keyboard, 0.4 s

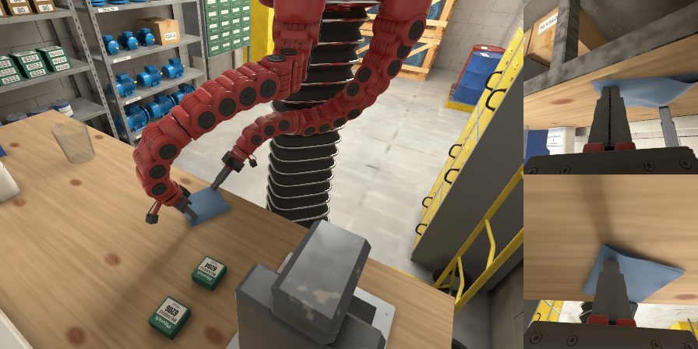R -205 659 620, 26 91 33, -79 0 61, 0. L -160 670 782, -60 71 -37, 53 0 -85, 0. Camera 1583, 1 62 79, 100 -2 0

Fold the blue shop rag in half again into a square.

R> a38 r12 w57 i1 e7 l1 z3 L> z5
